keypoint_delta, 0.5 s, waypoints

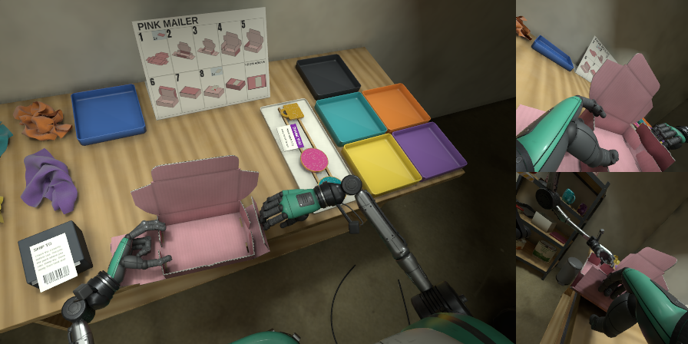R 149 781 324, -41 91 -10, -88 -42 -23, 43, tips 15 18 124, 21 76 125, 4 76 125, -12 77 122, -27 79 109. L -135 787 264, 94 12 32, 31 8 -95, 66, tips 17 -6 125, 23 -80 125, 8 -94 126, -10 -40 65, -22 -39 59. Base. Camera 1654, 11 84 53, 99 -13 0

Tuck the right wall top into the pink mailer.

R460500491507502501498500499t499500500i500500500m500500500r500500500l500500500 L499507501502498496499501505t497501500i500500500m495499500r500500500l500500499 B500500500
